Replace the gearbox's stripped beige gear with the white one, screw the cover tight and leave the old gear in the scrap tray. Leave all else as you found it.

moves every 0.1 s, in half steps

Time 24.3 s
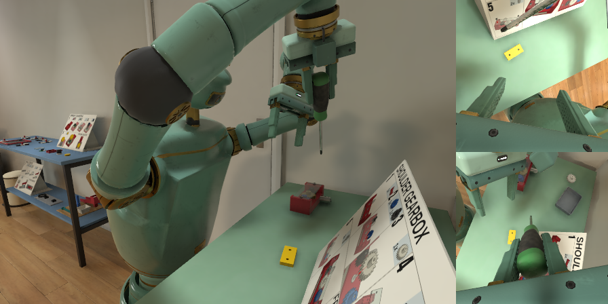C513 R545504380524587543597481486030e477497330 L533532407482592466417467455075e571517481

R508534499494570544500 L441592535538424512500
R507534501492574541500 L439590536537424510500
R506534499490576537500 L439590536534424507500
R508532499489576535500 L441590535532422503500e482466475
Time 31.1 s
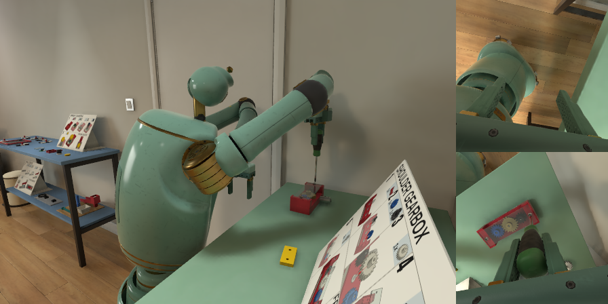C513 R581547483501600501577498564030e551503417 L509595479500600501582501443075e519515545

hold
hold
R494506500500482500500
R492514499500466500500
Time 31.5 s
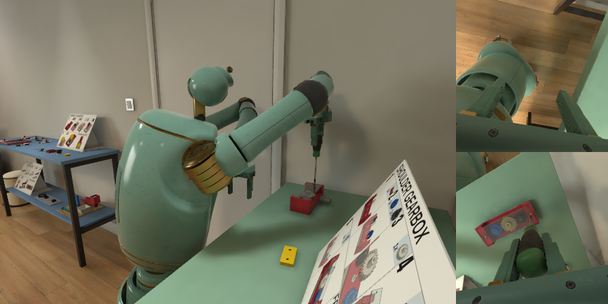C513 R580548483501600501570499571030e551503417 L509595479500600501582501443075e519515545

R494518500500472500500
R498518499500482500500
R498520499500452500500
R501520498500412500500
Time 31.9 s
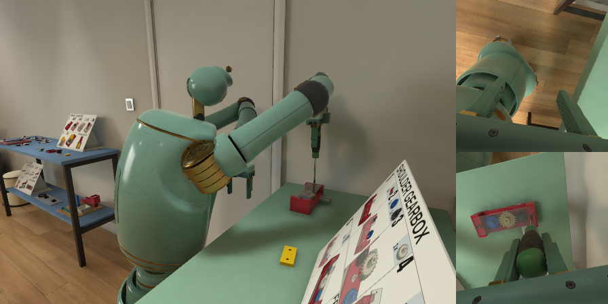C513 R579548483501600502546498589030e552504416 L508595479500600501582501443075e519515545

R503520499500392500500
R504518500500386500500
R504518501500386500500
R504518501500386500500
